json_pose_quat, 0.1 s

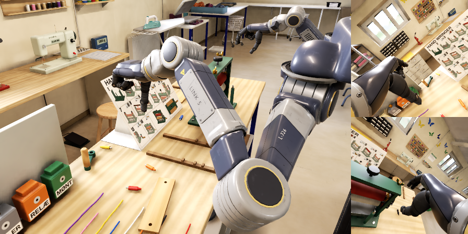R 489 -354 312, 42 -1 -91, 91 1 42, 62, tips 15 8 124, 24 85 126, 7 85 125, -10 40 66, -21 39 59. L 492 365 314, 42 0 -91, -91 0 -42, 71, tips 15 12 123, 15 -104 124, 6 -44 75, -10 -40 66, -21 -39 59. Base. Camera -23 820 600, 54 -70 -47, -79 -61 0
{"right": {"position": [0.489, -0.354, 0.312], "rotation": [0.156, 0.688, 0.692, 0.151], "gripper": 0.062, "thumb": [0.015, 0.008, 0.124], "index": [0.024, 0.085, 0.126], "middle": [0.007, 0.085, 0.125], "ring": [-0.010, 0.040, 0.066], "little": [-0.021, 0.039, 0.059]}, "left": {"position": [0.492, 0.365, 0.314], "rotation": [0.149, -0.692, 0.690, -0.153], "gripper": 0.071, "thumb": [0.015, 0.012, 0.123], "index": [0.015, -0.104, 0.124], "middle": [0.006, -0.044, 0.075], "ring": [-0.010, -0.040, 0.066], "little": [-0.021, -0.039, 0.059]}, "base": [0.000, 0.000, 0.000]}

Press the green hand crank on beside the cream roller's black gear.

{"right": {"position": [0.488, -0.356, 0.312], "rotation": [0.156, 0.688, 0.692, 0.153], "ring": [-0.010, 0.041, 0.065]}, "left": {"position": [0.491, 0.363, 0.316], "rotation": [0.151, -0.692, 0.690, -0.152], "index": [0.015, -0.105, 0.124]}, "base": [0.008, 0.014, -0.037]}
